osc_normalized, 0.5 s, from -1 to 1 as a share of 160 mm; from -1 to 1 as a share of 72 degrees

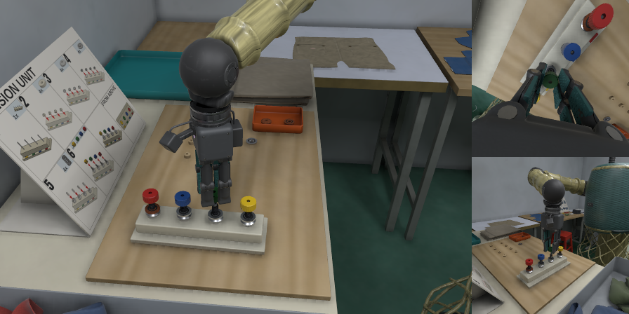R 679 316 923, 0 0 -100, 64 -77 0, 25. Base. Camera 374 843 1426, 36 -73 -58, -90 -44 0

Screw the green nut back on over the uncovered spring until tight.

[-0.001, -0.003, -0.046, 0.000, 0.000, 0.000, 0.66, 0.000, 0.000, 0.000]
